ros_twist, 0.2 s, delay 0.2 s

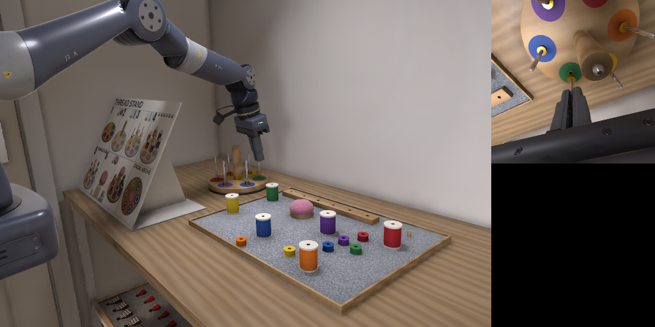R 762 37 86, 20 -7 -98, 34 94 0, 4. Base. Camera -20 -650 333, 70 67 -25, 68 -73 -5

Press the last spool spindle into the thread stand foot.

twist: {linear: {x: -0.001, y: -0.001, z: -0.014}, angular: {x: 0.00, y: 0.00, z: 0.00}}
gripper: {position: 0.000}
cmd_vel: {linear: {x: 0.000, y: 0.000}, angular: {z: 0.00}}
